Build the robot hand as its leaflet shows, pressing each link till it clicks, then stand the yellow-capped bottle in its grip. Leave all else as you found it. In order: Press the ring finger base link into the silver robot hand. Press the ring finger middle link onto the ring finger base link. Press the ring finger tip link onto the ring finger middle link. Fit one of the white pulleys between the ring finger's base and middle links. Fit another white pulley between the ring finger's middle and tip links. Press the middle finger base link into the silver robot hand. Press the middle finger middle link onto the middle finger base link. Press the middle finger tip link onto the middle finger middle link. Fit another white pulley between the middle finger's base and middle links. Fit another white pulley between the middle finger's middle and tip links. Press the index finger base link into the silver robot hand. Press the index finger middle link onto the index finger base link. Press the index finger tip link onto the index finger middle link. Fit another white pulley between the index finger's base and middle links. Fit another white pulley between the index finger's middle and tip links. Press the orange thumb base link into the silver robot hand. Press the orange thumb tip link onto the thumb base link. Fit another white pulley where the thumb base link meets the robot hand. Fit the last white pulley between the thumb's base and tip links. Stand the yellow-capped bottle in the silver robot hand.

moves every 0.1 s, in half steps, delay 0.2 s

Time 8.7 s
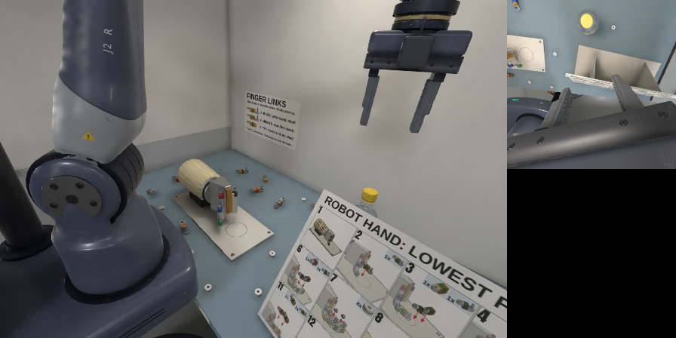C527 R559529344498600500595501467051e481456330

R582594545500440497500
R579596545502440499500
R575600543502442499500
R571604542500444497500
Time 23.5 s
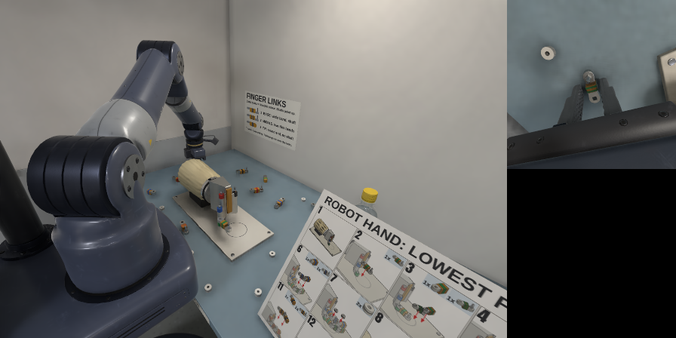C527 R441622472500600500553500415027e443507409

R500498497
hold
hold
R502486499
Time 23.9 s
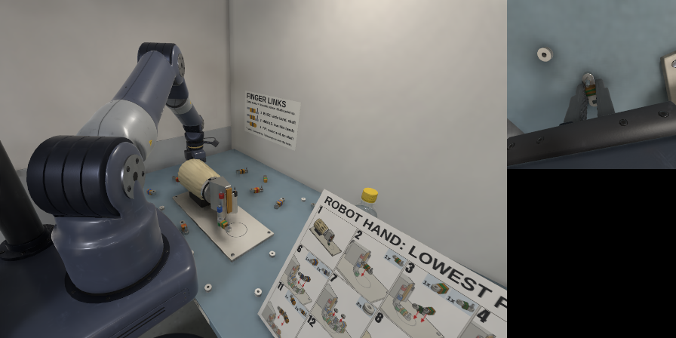C527 R441623472499600500553500415015e443507409

R502474499
R500458497
R499452496
R499466498
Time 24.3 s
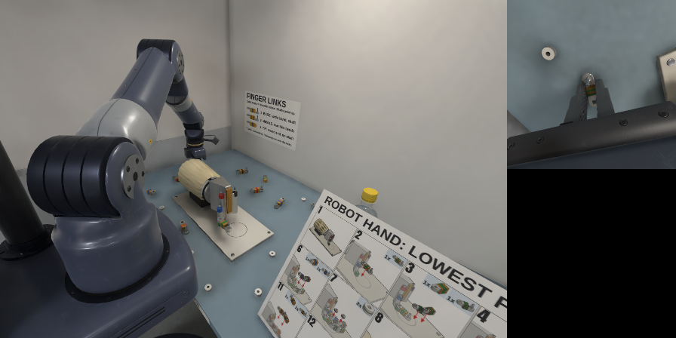C527 R441616472499600500553501415015e444503408

hold
hold
hold
R502468496500502500500
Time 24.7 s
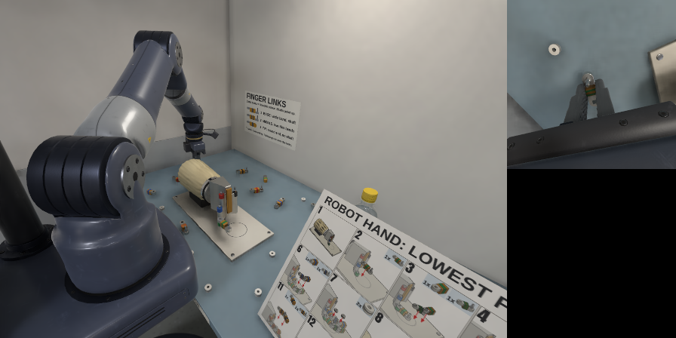C527 R441614472499600500553500415015e443501407

R506434492500504500500
R514404480500508500500
R525392465500512500500
R541398446500512500500
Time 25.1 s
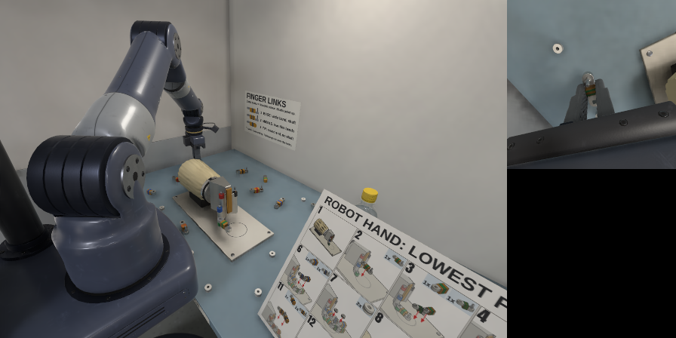C527 R444598470499600500549501413015e444492402

R556416427499514498500
R565442414499516498500
R573464404498516501500
R575480397498516501500
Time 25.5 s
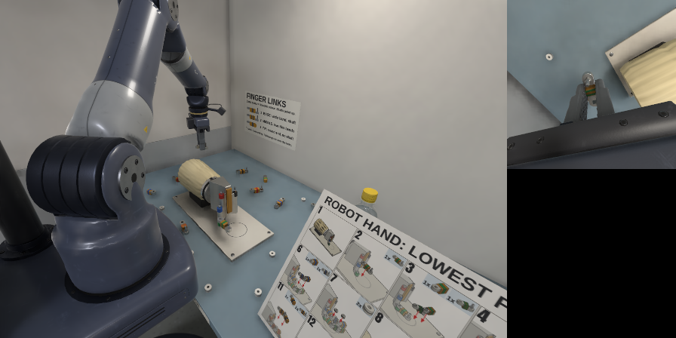C527 R456582454500600501539501408015e450474387

R573486394499518498500
R566488390499518498500
R560488387499518498500
R555488383499518498500
